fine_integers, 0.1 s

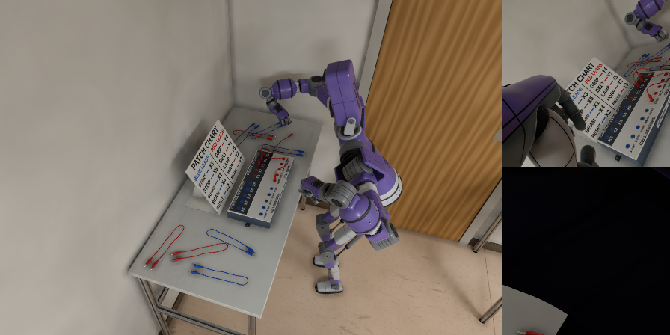R 331 -433 139, -24 -20 -95, -63 78 0, 11, tips 17 29 106, 18 65 108, 6 44 74, -10 40 66. L 285 381 419, 16 -21 -96, -59 76 -27, 11, tips 17 -28 107, 17 -66 108, 7 -44 74, -10 -40 66. Base. Camera 462 1296 1466, 3 -71 -70, -100 -4 -1
33138,-43290,13855,9478,-26742,1558,1061,1702,2874,10635,1773,6501,10808,637,4370,7430,-998,4015,6584,28538,38092,41914,-9766,28668,-3896,1119,1705,-2845,10658,1747,-6554,10812,668,-4373,7418,-1040,-3993,6565,0,0,0

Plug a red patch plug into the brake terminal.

31902,-43834,8637,10954,-24875,2577,1056,1690,2862,10705,1786,6552,10801,636,4376,7445,-996,4015,6592,28560,38085,41873,-9773,28673,-3894,1114,1644,-2897,10661,1747,-6550,10806,668,-4377,7431,-1044,-4069,6520,-10,2,0
